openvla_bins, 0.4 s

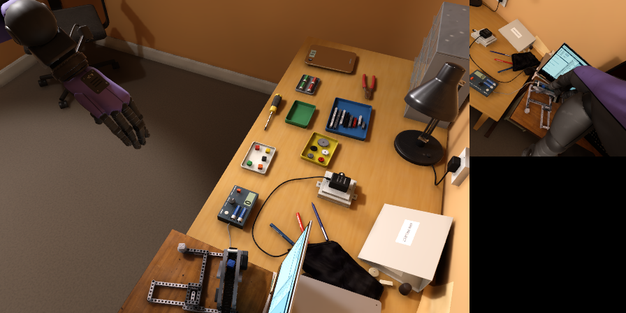R -232 -60 724, -1 66 75, 91 32 -27, 93, tips 15 -10 122, 21 103 119, 4 105 123, -13 105 119, -28 101 98. Base. Camera 1584, 1 -66 -75

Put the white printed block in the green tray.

128 128 128 128 128 128 229 128 128 128 125 128 128 128 97 123 128 99 129 129 113 134 128 128 128
